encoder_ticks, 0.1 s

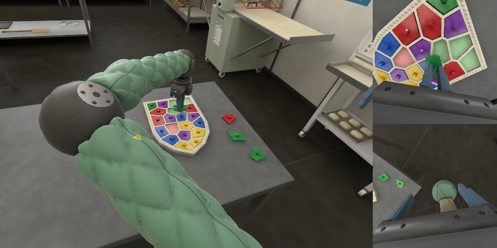R joints 101 19 -65 101 -73 115 -92, 639 68 306, 0 0 -100, 0 -100 0, 110. L joints -27 118 13 90 116 -75 87, 718 700 70, 0 -1 -100, 99 -16 0, 13. Torso joints 532. Base. Camera 58 520 615, 70 15 -69, 28 -96 8
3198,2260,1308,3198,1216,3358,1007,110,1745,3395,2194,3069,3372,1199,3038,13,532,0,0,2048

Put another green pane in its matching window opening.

3198,2260,1308,3199,1216,3358,1007,110,1707,3398,2207,3025,3375,1209,3005,9,532,0,0,2048
